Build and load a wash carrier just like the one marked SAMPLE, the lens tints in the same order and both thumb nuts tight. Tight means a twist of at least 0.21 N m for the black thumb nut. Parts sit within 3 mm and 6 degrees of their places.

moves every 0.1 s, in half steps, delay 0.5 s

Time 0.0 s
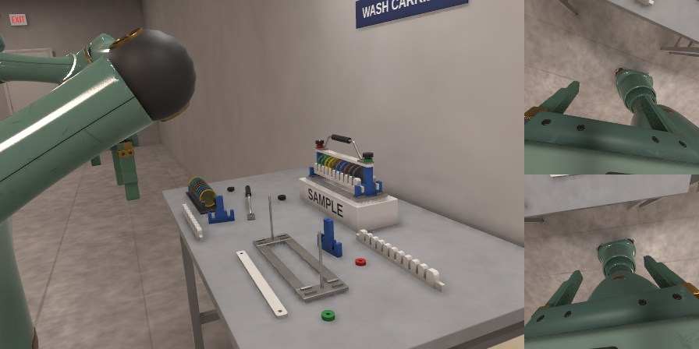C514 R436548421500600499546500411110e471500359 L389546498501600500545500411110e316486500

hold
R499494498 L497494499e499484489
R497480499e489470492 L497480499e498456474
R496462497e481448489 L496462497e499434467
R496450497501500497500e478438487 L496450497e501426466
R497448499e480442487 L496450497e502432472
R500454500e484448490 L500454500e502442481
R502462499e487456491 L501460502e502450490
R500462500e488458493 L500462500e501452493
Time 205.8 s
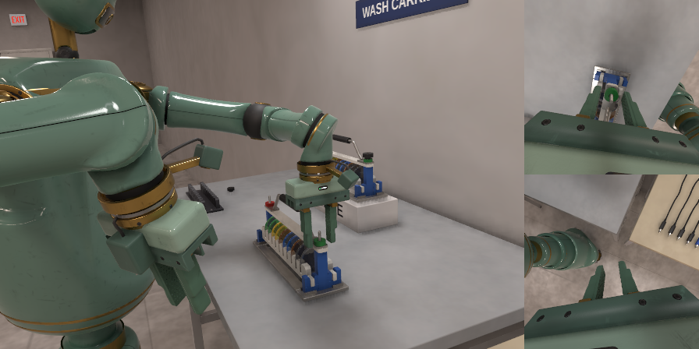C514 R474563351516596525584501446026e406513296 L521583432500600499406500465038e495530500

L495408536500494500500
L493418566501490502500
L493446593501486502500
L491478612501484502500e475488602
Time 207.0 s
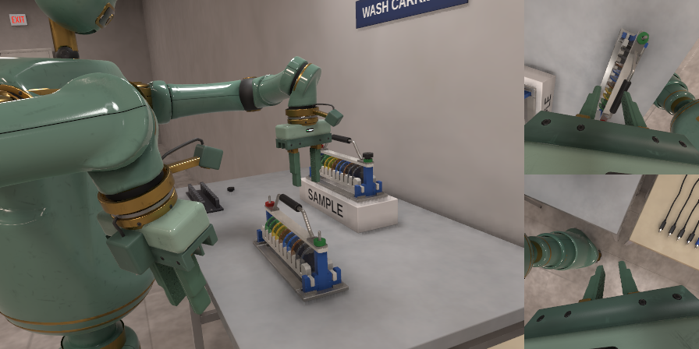C514 R474563351516596525584501446026e406513296 L518561464501600499413500450038e489515530

L488526620501482502512
L488526620500482500500
L490526619502482499500
L490526619502484499500
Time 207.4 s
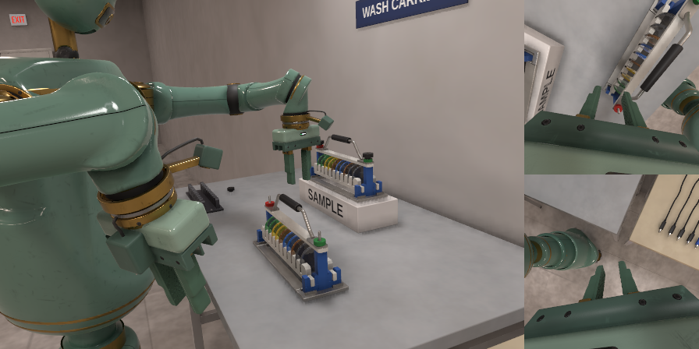C514 R474563351516596525584501446026e406513296 L516567490500600498421499439038e475518550

L490526619500488500500
L488524620
L488524620
L490526619
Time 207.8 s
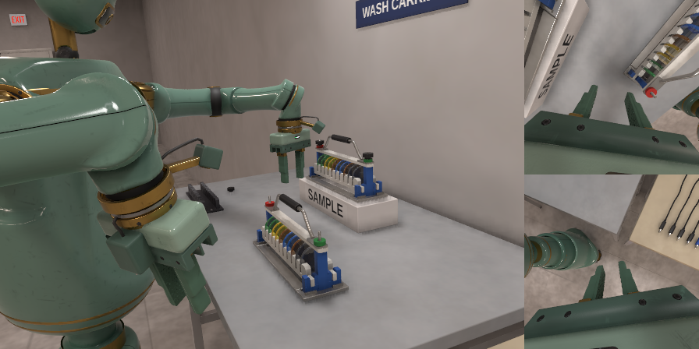C514 R474563351516596525584501446026e406513296 L513572516500600499430499429050e458519563

L490528619503500501500
L488528620
L490530614
L490534606
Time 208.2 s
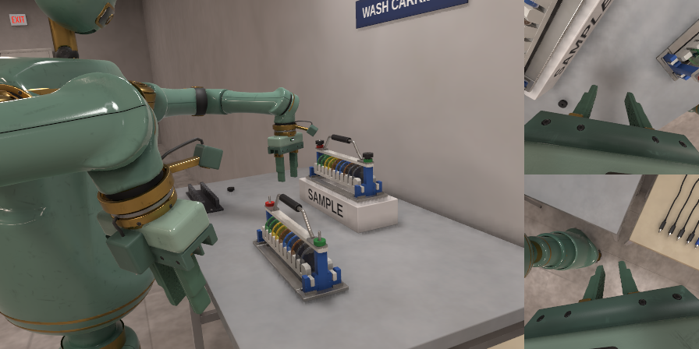C514 R474563351516596525584501446026e406513296 L511578541500600499436499423050e444518569

L492536587
L494534556
L498526528
L500512509
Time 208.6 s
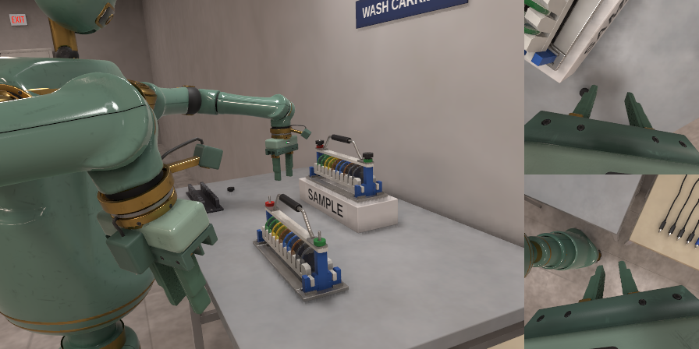C514 R474563351516596525584500446026e406513296 L509584567500600499436499423050e438517571

hold
hold
L501516497
L502534499
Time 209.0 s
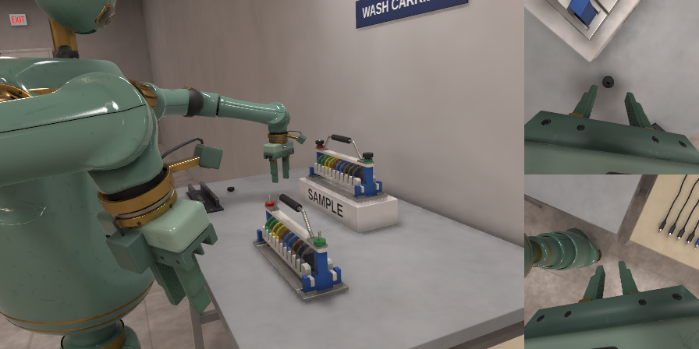C514 R474563351516596525584500446026e406513296 L507591586500600499436499423050e438519571

L502548499
L502552499
L500546500
L499536498
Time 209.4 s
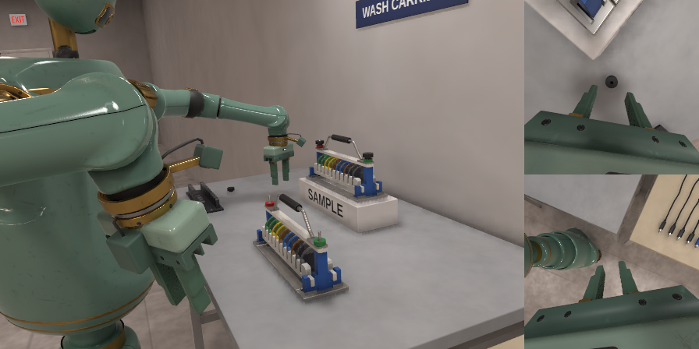C514 R474563351516596525584500446026e406513296 L507593587500600500436500423050e439519570

L500524500
L500514500
L500506500
hold
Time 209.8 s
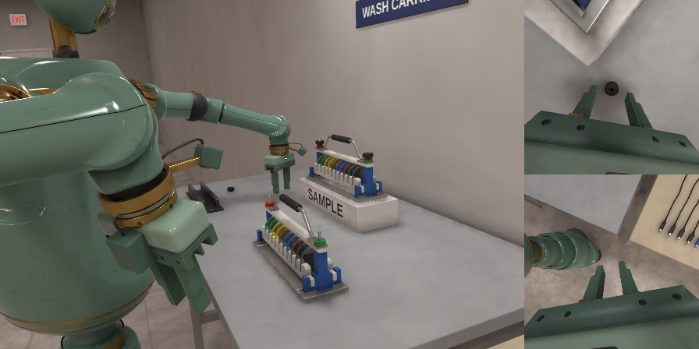C514 R474563351516596525584500446026e406513296 L507602587500600500436500423050e442523569

L497500499500498500500
L497498499500498500471
L500498500
hold
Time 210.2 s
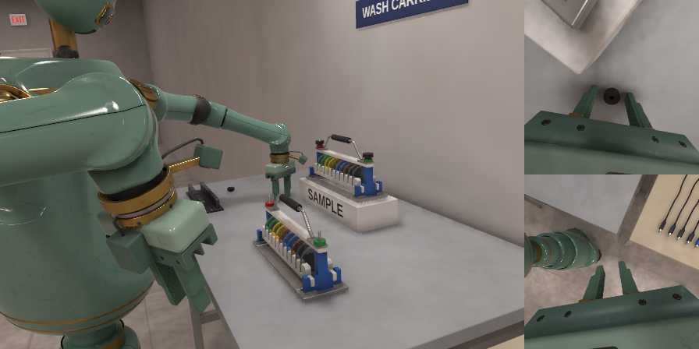C514 R474563351516596525584500446026e406513296 L507608587500600500436500423050e443525568

hold
L500496500
L500478500500500500493
L498460501500500500504
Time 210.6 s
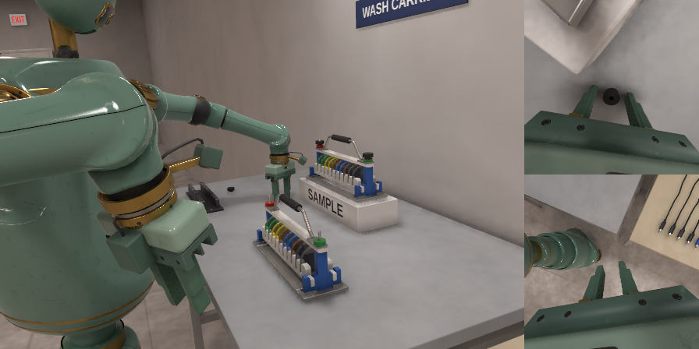C514 R474563351516596525584500446026e406513296 L507608587500600500437500422048e443525569

L500452500
L498456501
L500474500
hold
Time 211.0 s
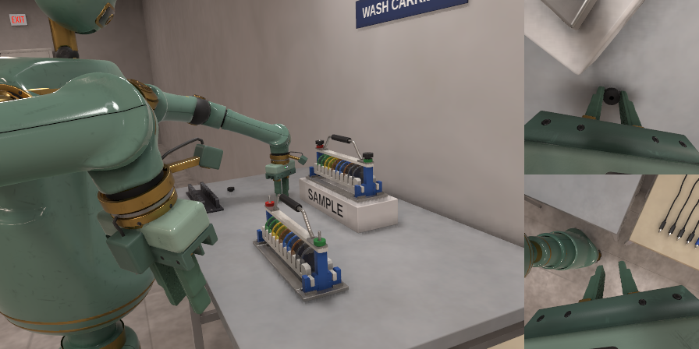C514 R474563351516596525584500446026e406513296 L507608587500600500437500422027e443525568

hold
hold
hold
hold
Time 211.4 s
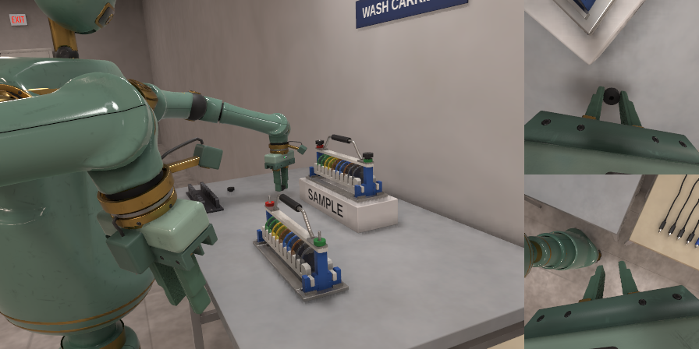C514 R474563351516596525584500446026e406513296 L507599587500600500437500422027e441522570

L499484485500502500500
L503468465500504500500
L505460437500508500500
L508460409500510500500
L508462391500510500500
L511464383498512501500
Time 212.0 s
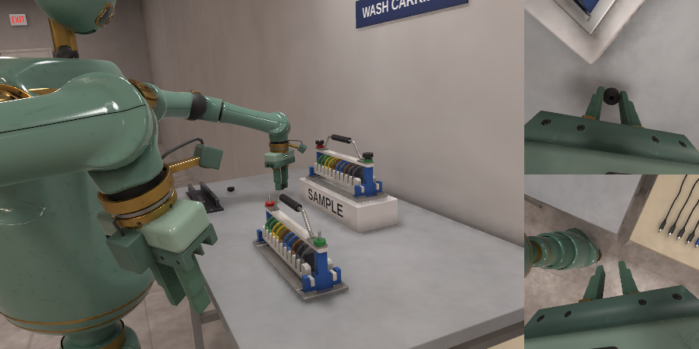C514 R474563351516596525584500446026e406513296 L507598587500600500437500422027e440521570

L510468381498512501500e526498494
L509470379498512501500
L511468378498510501500
L511470378498510501500
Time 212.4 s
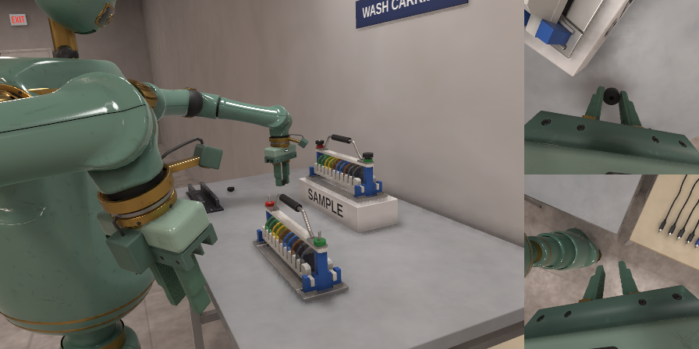C514 R474563351516596525584500446026e406513296 L508591574501600501433501426027e438519571

L511470378498512501500
L509470379498512501500
L509470379498512501500
L510470381500512500500
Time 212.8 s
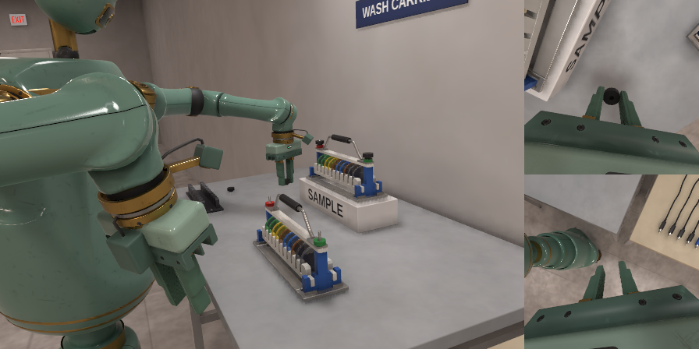C514 R474563351516596525584500446026e406513296 L510584549501600500427501432027e442518570

L510470381499512498500
L510470381497510499500
L508470382498510501500
L508470382500512500500
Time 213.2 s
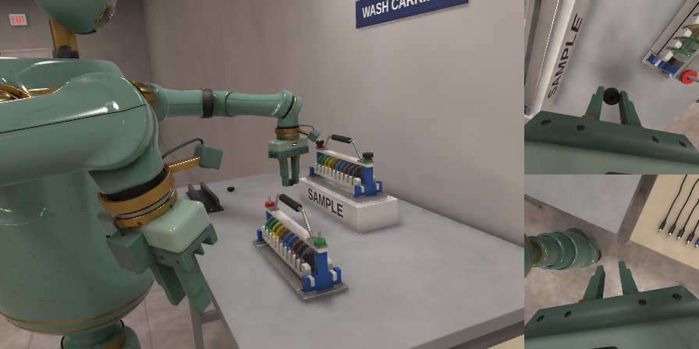C514 R474563351516596525584500446026e406513296 L513578523500600500422500438027e454520565

L510470381500512500500
L510472381500512500500
L509472379497512499500
L509474379497512499500
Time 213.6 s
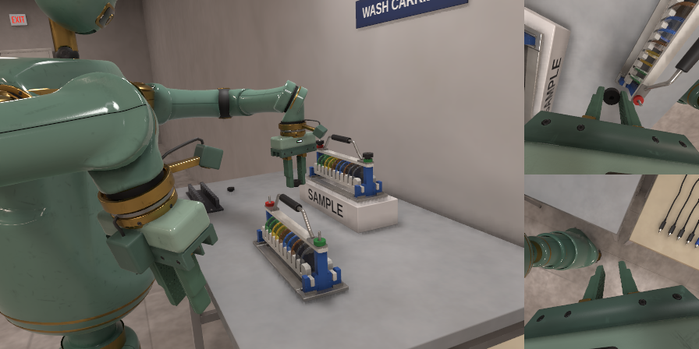C514 R474563351516596525584500446026e406513296 L515571498500600499417500444027e470521554

L509480379497510499500
L510490381499510498500
L508512391499510498500
L507532407497510499500
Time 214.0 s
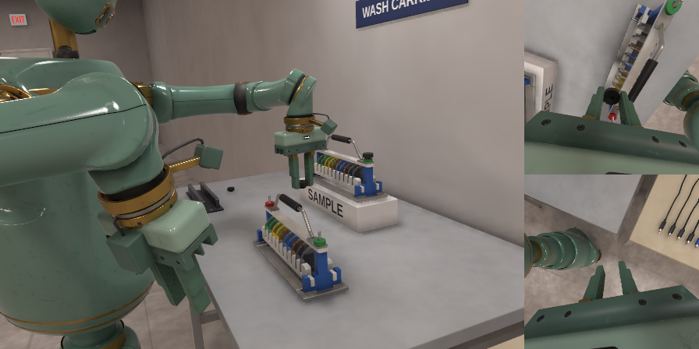C514 R474563351516596525584500446026e406513296 L518565472499600500412500452026e485517536

L504544440497508499500
L503542474497506499500
L502528495
hold
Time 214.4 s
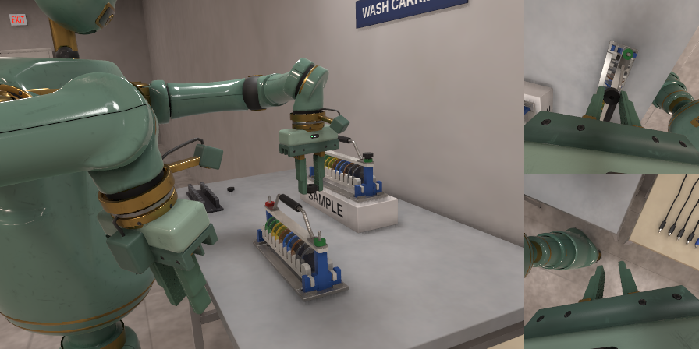C514 R474563351516596525584500446026e406513296 L520561446499600500409499459026e495513514

hold
hold
hold
hold
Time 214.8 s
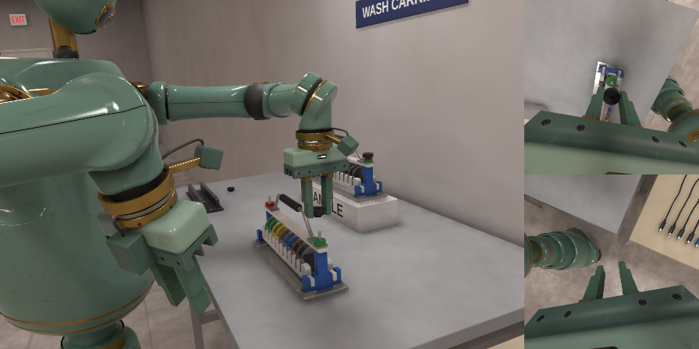C514 R474563351516596525584500446026e406513296 L521568433499600500407499464026e496518500

hold
L498500501
hold
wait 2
L498510501
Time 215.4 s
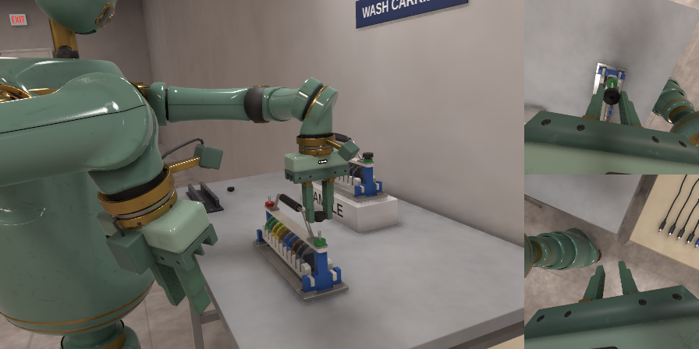C514 R474563351516596525584500446026e406513296 L521571433499600499406499465026e496520501

L497520499501500497500e497520499
L497522499
L499520498
L500520500
L498518501
L498518501
L498518501
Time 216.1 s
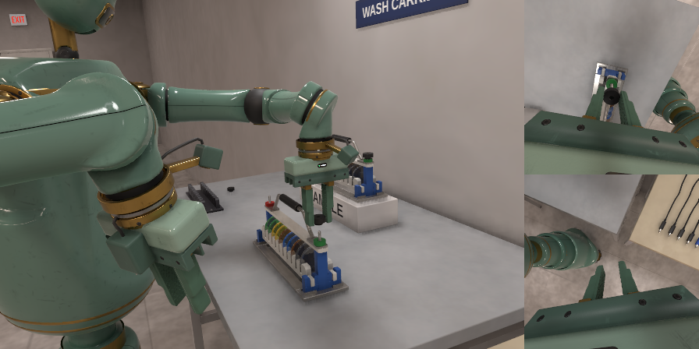C514 R474563351516596525584500446026e406513296 L521573433500600499406500465026e496522501

hold
L496504502
hold
hold
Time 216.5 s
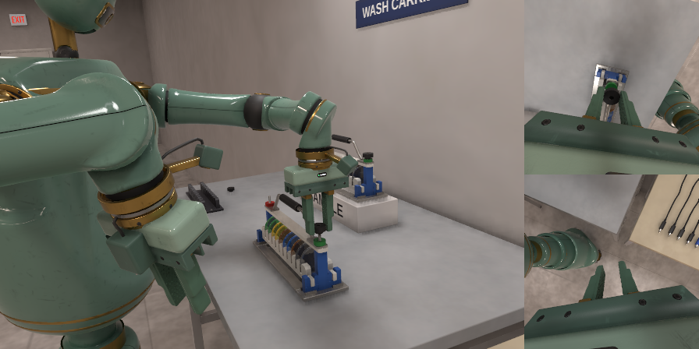C514 R474563351516596525584501446026e406513296 L521577432501600499406501465026e496525500

L496500502501500502514
L496500502501500502509
hold
hold
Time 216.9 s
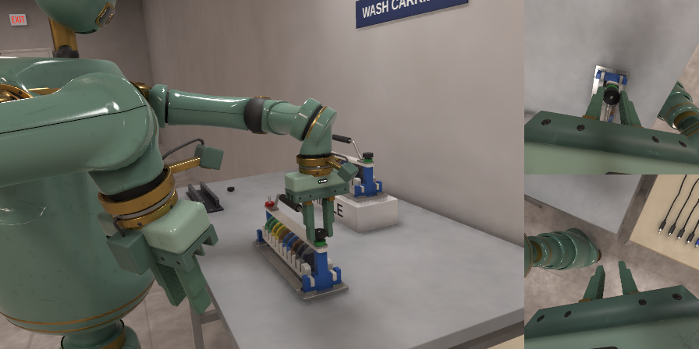C514 R474563351516596525584501446026e406513296 L521579432501600499406500465026e495526500

L501486502
L501466502
L495440509
L491416522
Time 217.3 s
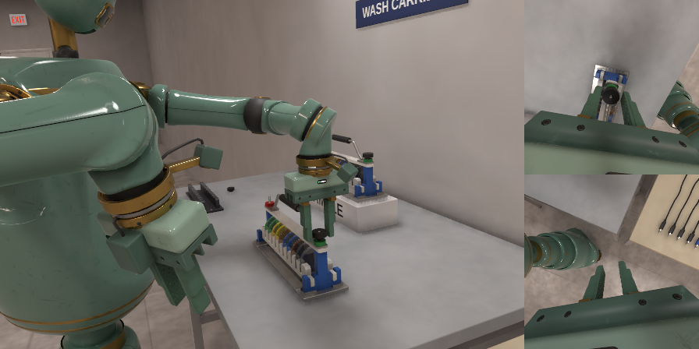C514 R474563351516596525584500446026e406513296 L521580432500600500406500465035e495526500

L485412550
L476430581
L467458604501500502515
L463484614e467496613
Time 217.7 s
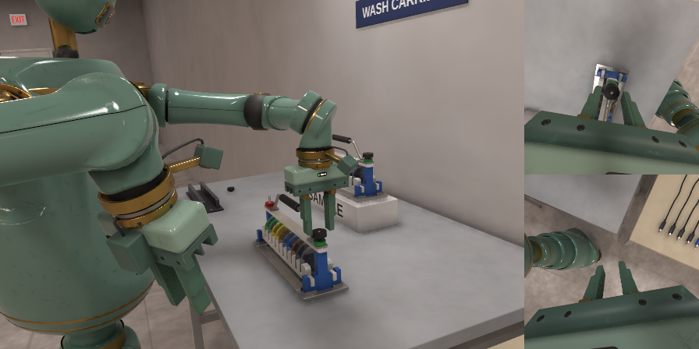C514 R474563351516596525584501446026e406513296 L521575433500600500406500465035e496524500

L461502620e456512613
L461516620
L460520618
L460524618
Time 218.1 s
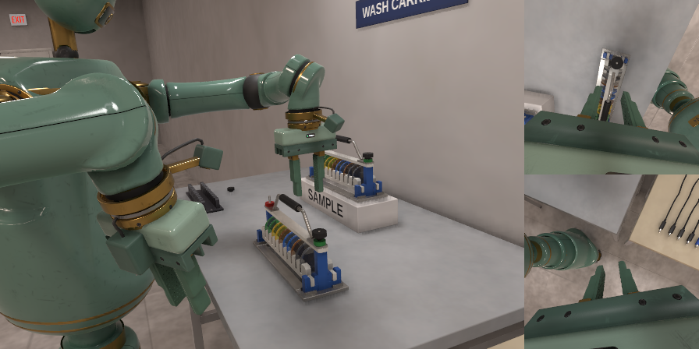C514 R474563351516596525584501446026e406512296 L517559445501600499406501465035e495512511

L461524620
L463526619
L461526620
L460524618
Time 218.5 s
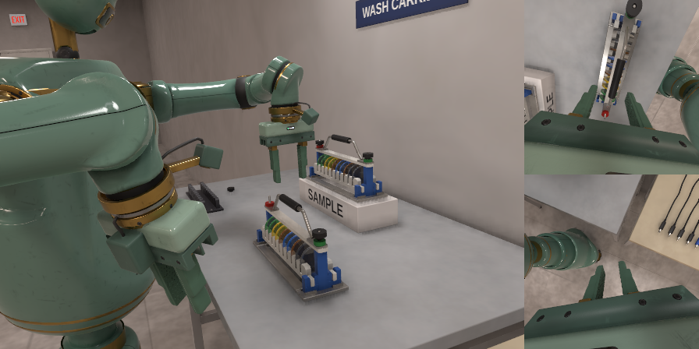C514 R474563351516596525584500446026e406513296 L510559467501600499406501465050e486513535

L460524618
L462524617
L462524617501500502500
L462524617
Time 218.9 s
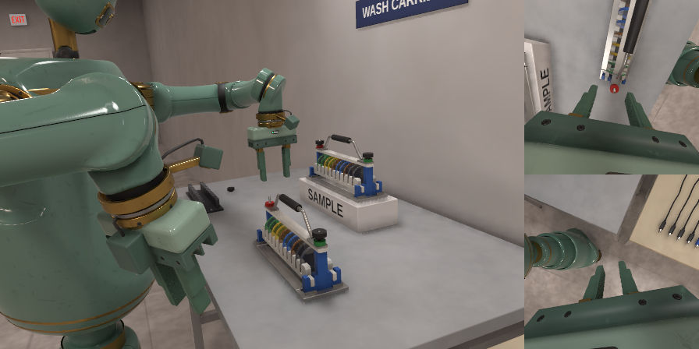C514 R474563351516596525584501446026e406513296 L501565495501600499406500465050e468516556

L462524617
L462524617
L462524617
L462522617
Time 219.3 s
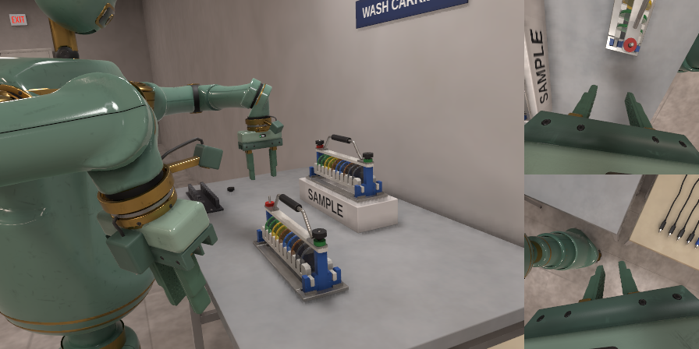C514 R474563351516596525584501446026e406513296 L493570520501600499406500465050e443516569

L465522618e442492495
L464524616e451498495
L463524614e462498494
L462522617e473498495
